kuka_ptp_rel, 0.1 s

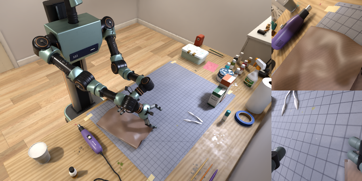R joints 57 -16 37 26 -60 85, 759 65 50, 44 60 -67, 30 -80 -52, 96, tips 0 -57 146, 12 56 146, -12 56 147. L joints 37 -12 68 53 -102 -34, 559 -59 60, -16 -86 -48, -64 46 -61, 126, tips 0 73 146, 12 -73 146, -12 -73 147. Torso joints 566. Camera 1114 -515 916, -49 52 -70, 70 71 4

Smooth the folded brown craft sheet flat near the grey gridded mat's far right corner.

R: PTP_REL {A1 -0.15, A2 -0.08, A3 1.34, A4 -0.52, A5 -1.00, A6 0.59}
R: GRIP(124.8)
R: SET_thumb({thumb_x 0.0, thumb_y -6.3, thumb_z 0.5})
R: SET_index({index_x 0.0, index_y 5.8, index_z 0.5})
R: SET_middle({middle_x 0.0, middle_y 7.7, middle_z -1.0})
L: PTP_REL {A1 -0.03, A2 -0.02, A3 0.08, A4 -0.02, A5 -0.02, A6 0.03}
